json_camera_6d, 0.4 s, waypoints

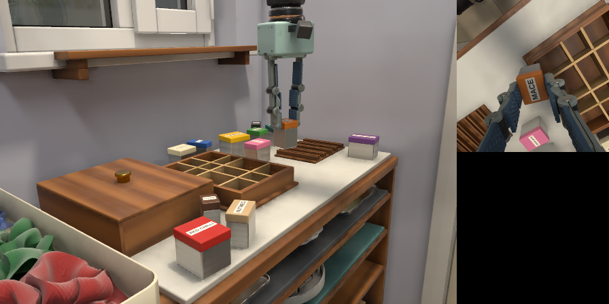R 116 -72 764, 4 96 28, -87 17 -47, 34. Camera 1080, -3 -96 -27
{"arm": {"position": [0.116, -0.072, 0.764], "rotation": [0.500, 0.222, -0.837, -0.865, 0.170, -0.471], "gripper": 0.034}}

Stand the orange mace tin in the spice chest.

{"arm": {"position": [0.048, -0.041, 0.706], "rotation": [0.767, 0.156, -0.622, -0.641, 0.231, -0.732], "gripper": 0.024}}
